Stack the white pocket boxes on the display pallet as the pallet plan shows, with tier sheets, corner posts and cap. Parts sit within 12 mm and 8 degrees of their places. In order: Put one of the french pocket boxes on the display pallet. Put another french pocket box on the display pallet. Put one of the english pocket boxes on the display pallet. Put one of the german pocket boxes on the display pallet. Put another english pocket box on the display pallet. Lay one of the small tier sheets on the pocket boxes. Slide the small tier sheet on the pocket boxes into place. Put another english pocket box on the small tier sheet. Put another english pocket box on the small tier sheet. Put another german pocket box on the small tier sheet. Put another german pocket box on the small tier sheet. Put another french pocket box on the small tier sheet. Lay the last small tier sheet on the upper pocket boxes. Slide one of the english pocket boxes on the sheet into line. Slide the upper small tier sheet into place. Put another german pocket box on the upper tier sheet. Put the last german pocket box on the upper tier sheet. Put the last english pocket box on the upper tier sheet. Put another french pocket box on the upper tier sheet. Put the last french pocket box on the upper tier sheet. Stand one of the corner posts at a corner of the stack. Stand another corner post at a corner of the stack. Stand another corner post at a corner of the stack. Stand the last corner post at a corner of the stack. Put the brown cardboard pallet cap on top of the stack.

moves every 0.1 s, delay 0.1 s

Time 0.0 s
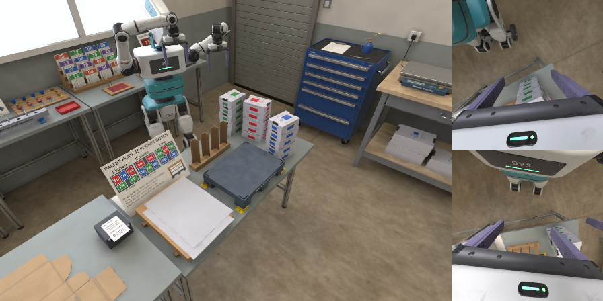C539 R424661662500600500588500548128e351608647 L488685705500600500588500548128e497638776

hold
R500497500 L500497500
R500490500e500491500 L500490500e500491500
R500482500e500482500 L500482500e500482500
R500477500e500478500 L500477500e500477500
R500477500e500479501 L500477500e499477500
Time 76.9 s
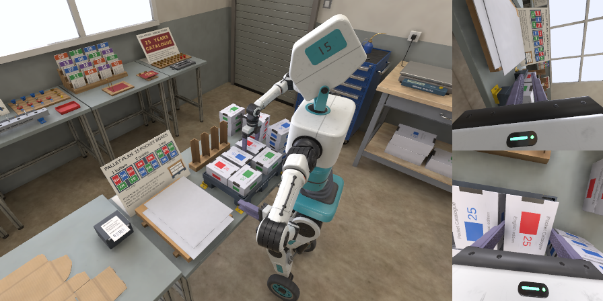C539 R539754561500600500566500575111e596664605 L517745447427518566487402512020e536677363

hold
hold
R500498500
R500500500500500500510
R500500500500500500504
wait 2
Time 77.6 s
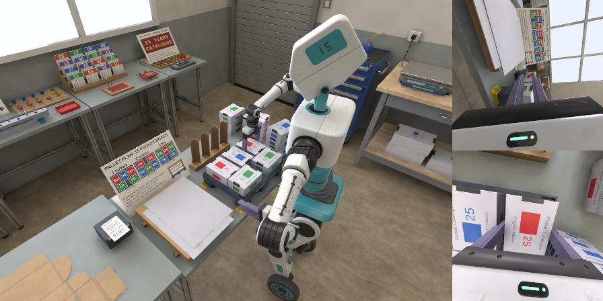C539 R539755561500600500566500575111e596665605 L517745447427518566487402512020e536677363

R500499499 L500502500
R500491500 L499511501502500502500
R500482500 L499523502504500504500
R501477500 L498535502505499506500
R501475501 L497542503506499507500
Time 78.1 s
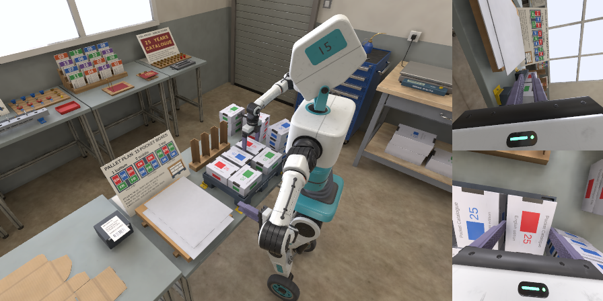C539 R539752561500600500566500575115e596663605 L517748447426515566489401510020e539683363

R502474511 L494539506505499506500
R504474523500499500500 L491530509504500504500
R507482535499497500500 L486517513502500502500
R509492544500497500504 L482508515
R509496548500497500500e527497508 L482502516
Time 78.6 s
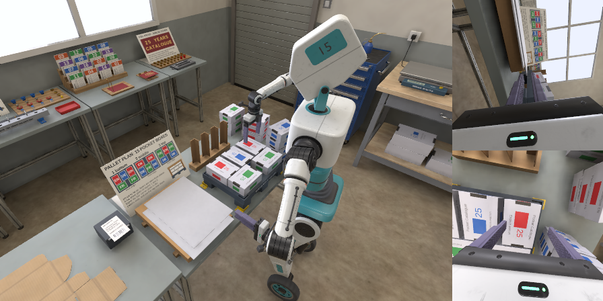C539 R541738571500600500564500577115e605657609 L512767452425499566500400499020e547704371

R509496548500497499505e524495506 L484500513
R510496548500497499500 L491501508
R510497548501497500500 L497501503499500500480
R509497549501497500500 L500499500
R509497549500497500500 L500499499500500500500
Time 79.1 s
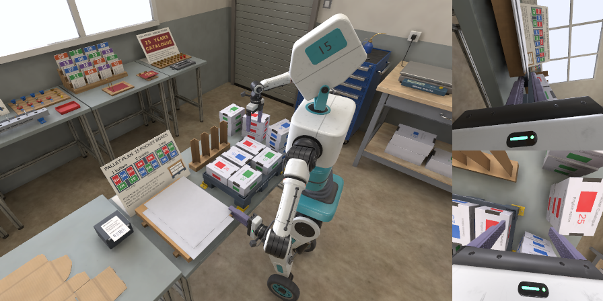C539 R546736594500600499560501580120e619656612 L506768457425500566500400500020e545706373

R509498548500497500500 L500500500
R509498547501497500503
R509498546501498500500
R509498543501498500500
R507499534501498500500
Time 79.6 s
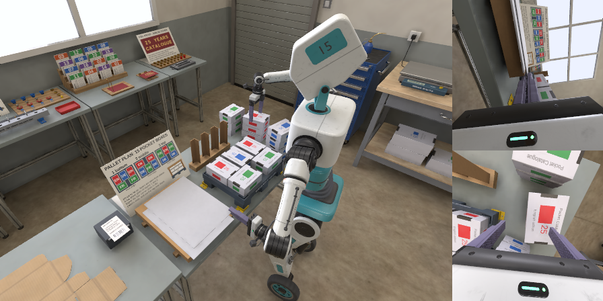C539 R551734623500600499555501583123e625658613 L506768457425500566500400500002e545705373

R504499524501498500500
R502499512
R500499504
hold
hold
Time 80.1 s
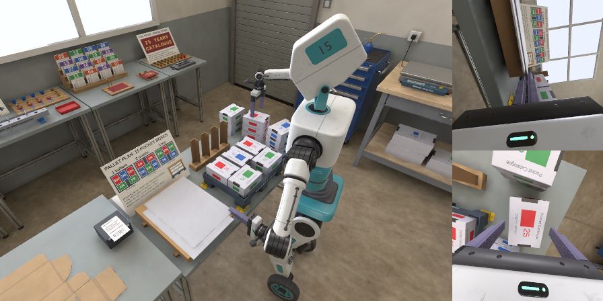C539 R554734634500600500553500585123e625658613 L506768457425500566500400500002e545705373

hold
hold
R500501500
hold
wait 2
L500488500
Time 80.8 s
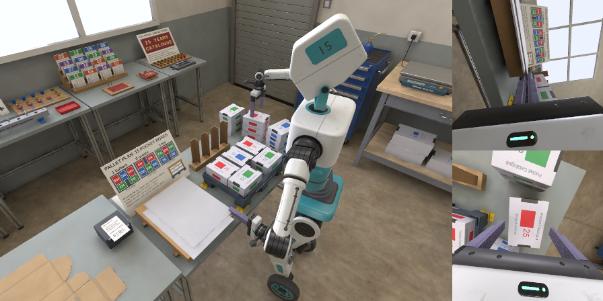C539 R554734635500600500553500585123e625658613 L506768457425500566500400500002e545705373

L500475500
L500461499
L502453499e485467487
L511453495501504501500
L521458491501509502500
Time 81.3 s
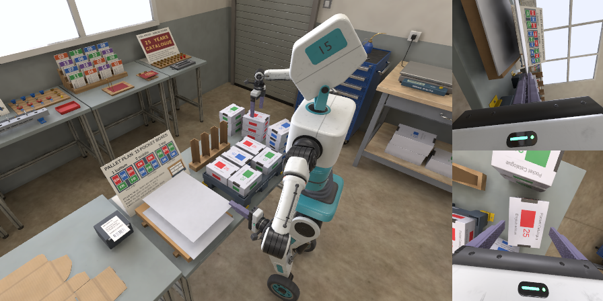C539 R554734635500600500553500585123e625658613 L506753457425502566499400501002e541694367

R500500499 L525472490501514502500
L524486492501517501500
L522495494501518501500
L520498496501518501500
L519500496500518500500
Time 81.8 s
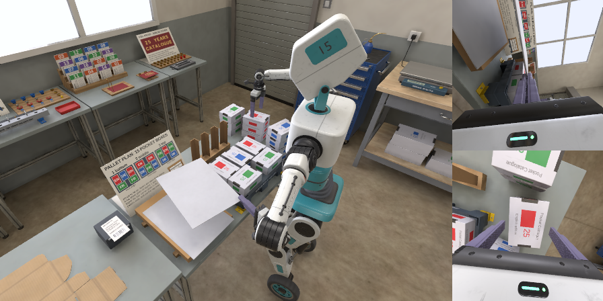C539 R554734634500600500553500585123e625658613 L518740453445500583500400500002e535675363

L517500497500517500500
L513500500500517500500
L510500503501518501500
L507500505501518501500
L505500505500517501500
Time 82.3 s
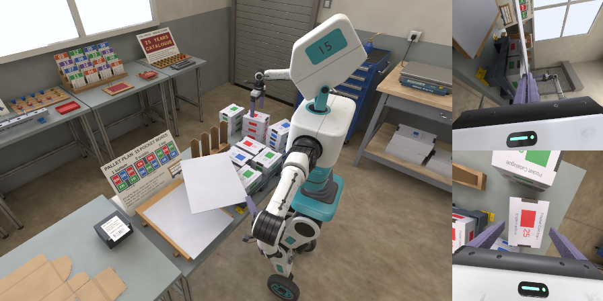C539 R554734634500600500553500585123e625658613 L527740452476500597500400500002e532669363

L505500505500517500500
L504499506500517500500
L503500506500517501500
L503500507501517501500
L499500511501517500500
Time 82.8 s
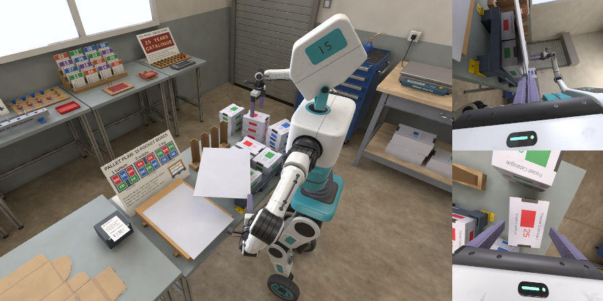C539 R554734634500600500553500585123e625658613 L529740455511500599500400500002e531669364

L494500516501517500500
L492501518500518500500
L491501518500517500500
L491501518500516501500
L491501517501516501500
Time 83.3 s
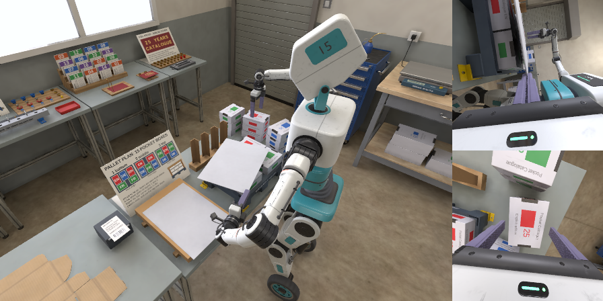C539 R554734634500600500553500585123e625658613 L527740462541500591500400500002e528681369

L492502513500515500500
L494504510500512500500
L497507507501507500500
L499511505
L499513502500500500500
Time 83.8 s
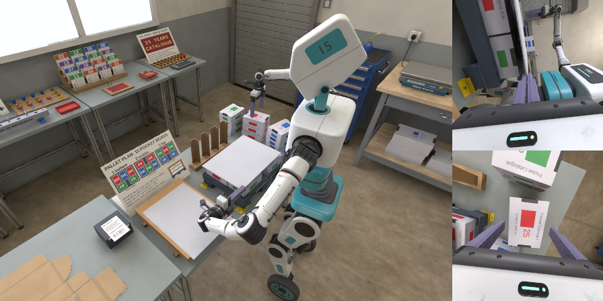C539 R554734634500600500553500585123e625658613 L523742470565500576500400500002e522694380

L499513500
L500508500
hold
hold
L500501500500501500512
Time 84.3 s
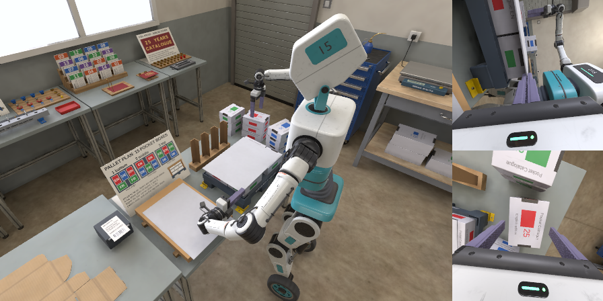C539 R554734634500600500553500585123e625658613 L523747470565500576500400500002e522698383

hold
hold
hold
hold
hold
L496500497
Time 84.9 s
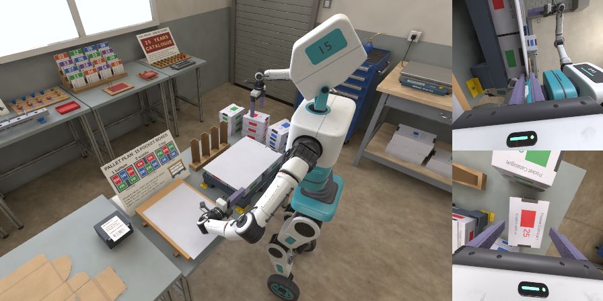C539 R554734634500600500553500585123e625658613 L523747470566500575500400500014e522698383

L489500490
L479499494497500502500
L470499510493500506500
L465500521490500509500
L464500525489500509500
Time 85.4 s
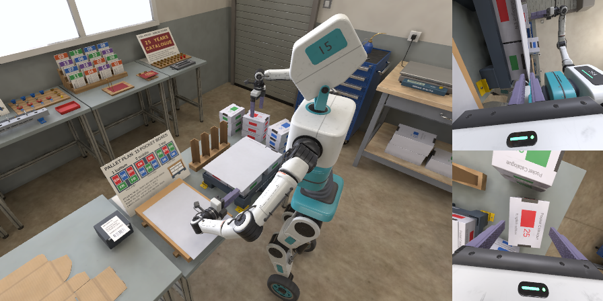C539 R554734634500600500553500585123e625658613 L514747470566506575504400505014e519697385

L468499522491500508500
L476500516493500506500
L485500509503502512540
L494500504519508525500e498500503
Re499497500 L499500501530512535540
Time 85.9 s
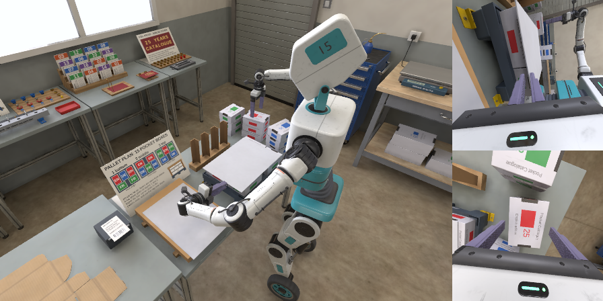C539 R554734634500600500553500585123e625658613 L500747480564525572522404515014e512696393

L500500500533513537540
L500500500533513537540
L500500500533513537540
L501500500533513538540
L501500500532513538540
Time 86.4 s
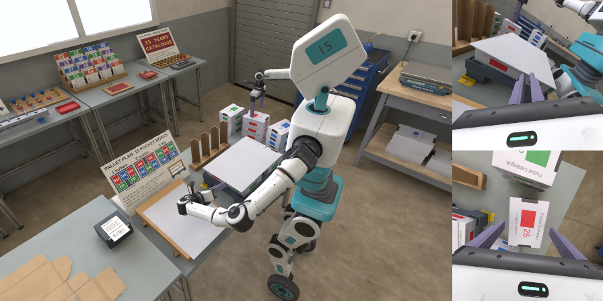C539 R554734634500600500553500585123e625657613 L499747480564526573573449454017e514699394

L502500502525510529540
L504500505512505513540
L506500507503502503540
L506500508500500500536
L507500508
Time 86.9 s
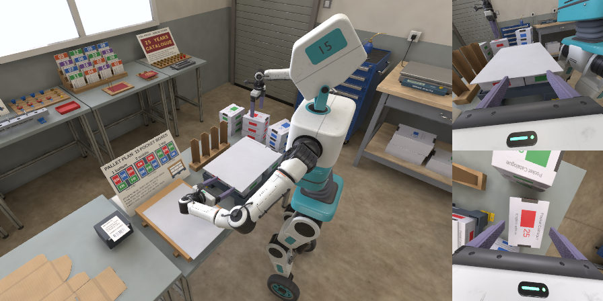C539 R554734634500600500553500585123e625657613 L500747481564526573575500434103e516701394

L507500507
L507500507
L507500508
L505500506
L502500503
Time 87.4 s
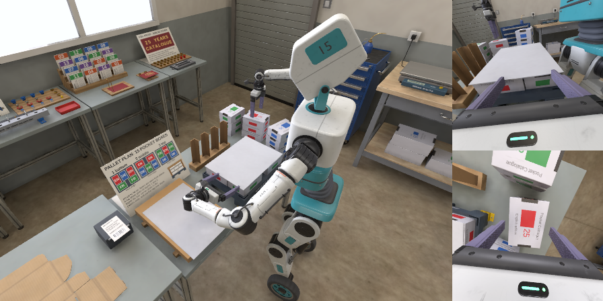C539 R554734634500600500553500585123e625657613 L505747486563526573575500434128e516702393

hold
L500500500
hold
R500504499 L498497495500500500491
R501512497500498500500 L495491485
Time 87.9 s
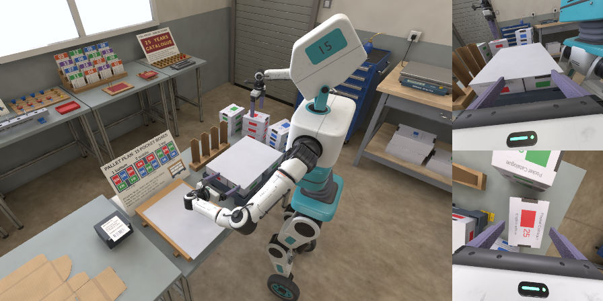C539 R554734634500600500553500585123e625657613 L505747487564526573575500434128e516702393

R501520496500497500500 L493487477500499499479
R500524497 L493486473501497496500
R500523499 L495488475501494493480
R500520500 L497491481501491489500
R500513500500500500460 L499494485502489487494
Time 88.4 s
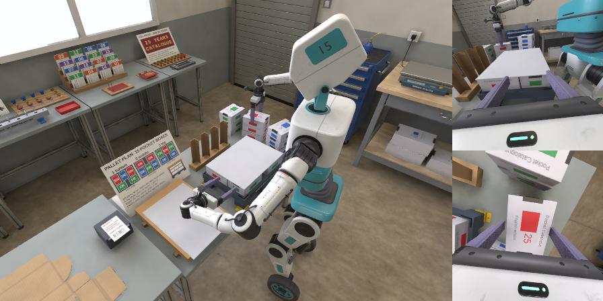C539 R554745633500600500551500586123e624661613 L502740474560521577580494440102e519697386

R500506500500500500460 L500495486502488486500
R500501500500500500460 L500496487502488486495e512490483
R500500500500500500460 L500496486502488486500
R500499500500500500490 L500497486502488487495
R500499500500500500490 L500497486502488487500
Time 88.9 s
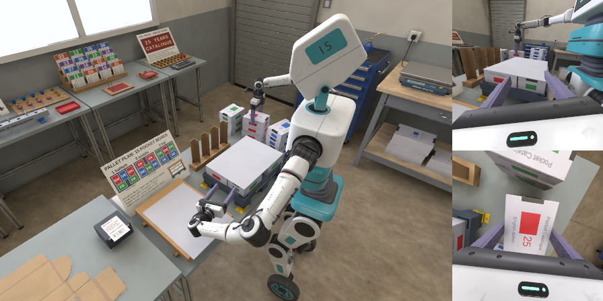C539 R554748633500600500550500586111e624662613 L502738467544504590587474459086e525693376

R500499500500500500490 L499497485502488486495
L499497485502489486500
L499497485501489487494
L500497486502488487500
L501498485502488486495
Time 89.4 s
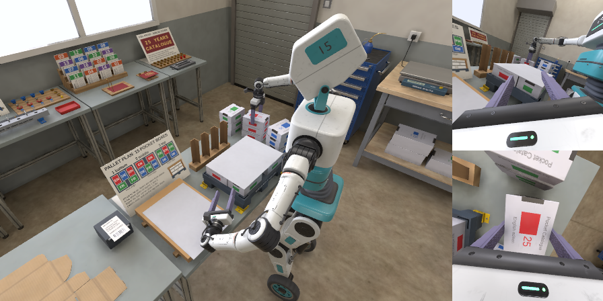C539 R554748633500600500550500586111e624662613 L501736459524494597586454476075e531687369

L501499485502488486500
L500499485502489487495
L501500485502489487500
L501501485502488487494
L501501485502488487500
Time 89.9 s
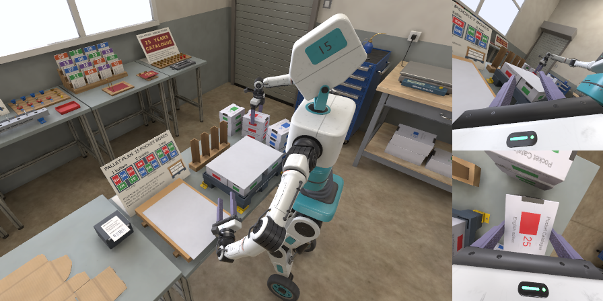C539 R554748633500600500550500586111e624662613 L501736451499488599575434493065e534679365

L501501485502488486495
L502502485502488486500
L502503485502489487495
L502503485502489487500
L502503484502488487494
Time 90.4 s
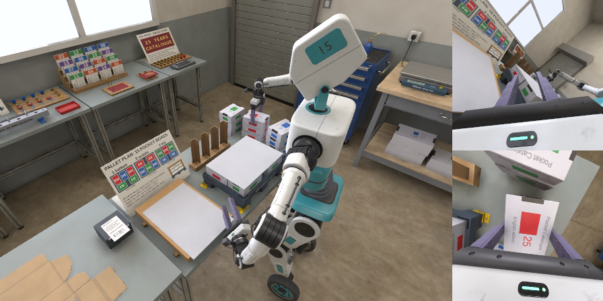C539 R554748633500600500550500586111e624662613 L502737442471489595553416506049e534672363

L503504484501488487500
L503505484501488487495
L504506485502488487500
L504506485502488487495
L504506484502488486500
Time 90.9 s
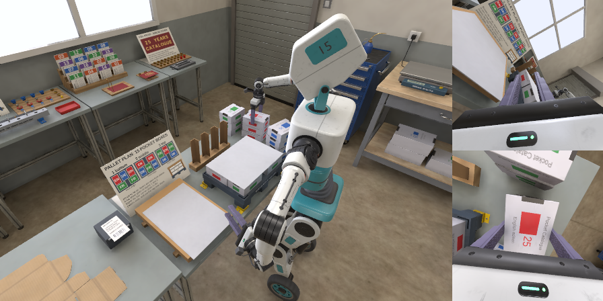C539 R554748633500600500550500586111e624662613 L504739433448497585528405513033e533668363

L504506484502488486494
L505506485502488487500
L505506485502489487495
L505506485502489487500
L505506487501490489500
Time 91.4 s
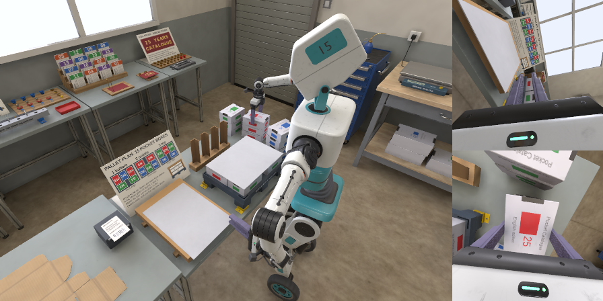C539 R554748633500600500550500586111e624662613 L506743425431510572499401513022e532665363

L504505490501492492500
L502503493501495495500
hold
L500500500500500500497
L500500500500500500497
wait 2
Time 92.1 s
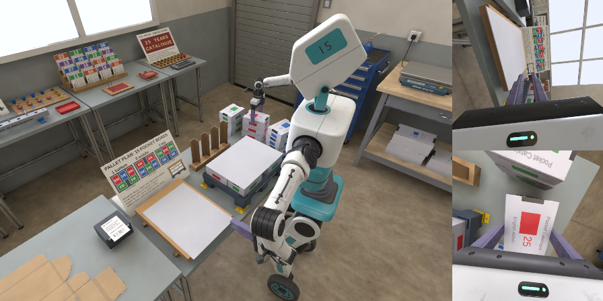C539 R554748633500600500550500586111e624662613 L508745421426518565487402511022e531664364

hold
hold
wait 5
R500491500
R499482498
R495471491500497501500
